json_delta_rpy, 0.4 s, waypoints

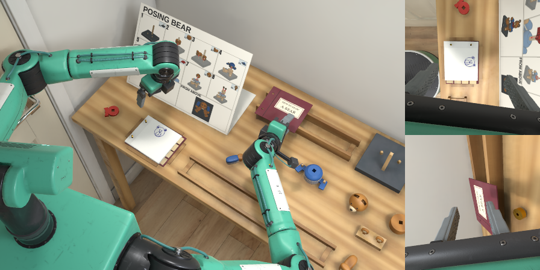R 755 -312 100, 89 -17 -42, -42 9 -91, 45. L 641 74 230, 6 29 -95, 92 -39 -6, 110. Base. Camera -145 -461 1522, 46 23 -86, 38 -92 -4

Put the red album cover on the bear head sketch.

{"right": {"position": {"x": 18.5, "y": -5.5, "z": -24.4}, "rotation": {"roll": 0.0, "pitch": 0.0, "yaw": -0.1}, "grip": 0.79}, "left": {"position": {"x": 0.3, "y": -0.1, "z": -0.2}, "rotation": {"roll": -0.1, "pitch": 0.0, "yaw": 0.0}}, "base": {"forward": 0.0, "left": 0.1, "turn_left": 0.0}}
